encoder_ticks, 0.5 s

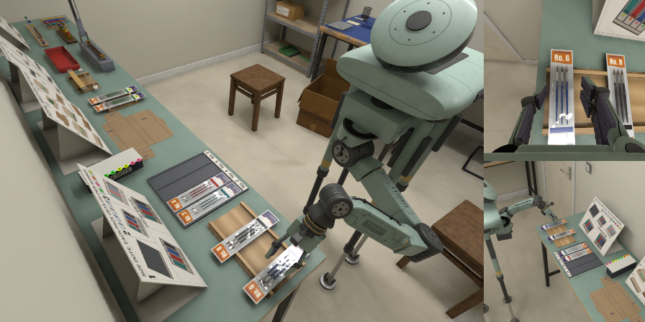R joints -81 74 63 128 -76 -94 135, 684 132 84, 52 -8 -85, 6 -99 13, 58. Torso joints 620. Base. Camera 1041 337 851, -47 -54 -70, -79 61 6
1125,2895,2766,3508,1185,983,3587,58,620,0,0,2048

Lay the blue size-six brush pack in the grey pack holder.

1105,2857,2814,3524,1236,1001,3594,58,620,0,0,2048
